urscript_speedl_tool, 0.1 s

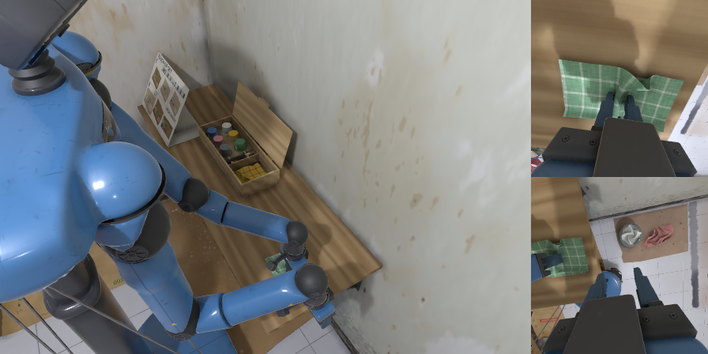R 136 965 434, 17 98 10, 50 0 -86, 50. L 79 1086 630, 0 100 0, 43 0 -90, 23. Base. Camera 1900, -1 71 71, 100 1 0

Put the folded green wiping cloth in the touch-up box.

speedl(in_tool([0.000, 0.000, 0.000, 0.00, 0.00, 0.00]), a=5) # right
rq_move(119) # right
speedl(in_tool([0.004, 0.000, 0.000, 0.00, 0.00, 0.00]), a=5) # left
rq_move(223) # left
set_base([0.000, 0.000, 0.00])
